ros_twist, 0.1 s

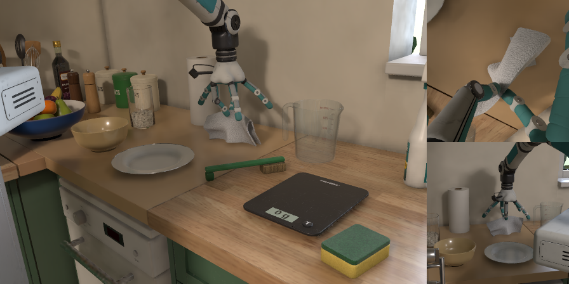R 612 -445 98, 1 -1 -100, 47 -88 2, 75, tips 0 -7 146, 112 -37 129, 7 10 148, -69 95 129, -112 -36 130. Camera -507 -408 390, 95 1 -32, -1 -100 -5

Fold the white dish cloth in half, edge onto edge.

twist: {linear: {x: -0.096, y: 0.098, z: -0.083}, angular: {x: 0.00, y: 0.00, z: 0.00}}
gripper: {position: 0.061}
thumb: {thumb_x: 0.000, thumb_y: 0.000, thumb_z: 0.000}
index: {index_x: 0.000, index_y: 0.000, index_z: 0.000}
middle: {middle_x: 0.000, middle_y: 0.000, middle_z: 0.000}
ring: {ring_x: 0.000, ring_y: 0.000, ring_z: 0.000}
little: {little_x: 0.000, little_y: 0.000, little_z: 0.000}
